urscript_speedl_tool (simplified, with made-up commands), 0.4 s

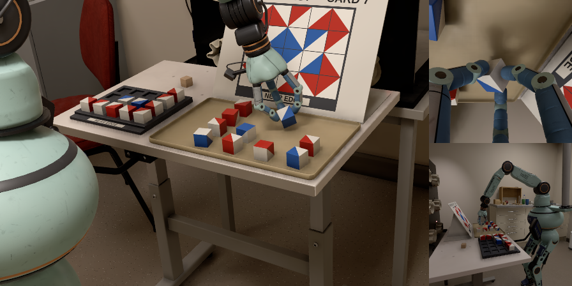R 105 541 1207, 31 95 -3, 76 -23 61, 24, tips 0 -24 146, 8 5 146, -22 13 147. Base. Camera 1312, -4 45 89, 100 9 0

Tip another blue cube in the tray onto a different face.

speedl(in_tool([0.022, -0.040, 0.005, 0.68, -0.51, -0.58]), a=5)
rq_move(239)
set_thumb([0.000, 0.000, 0.000])
set_index([0.000, 0.000, 0.000])
set_middle([0.000, 0.000, 0.000])
set_base([0.000, 0.000, 0.000])
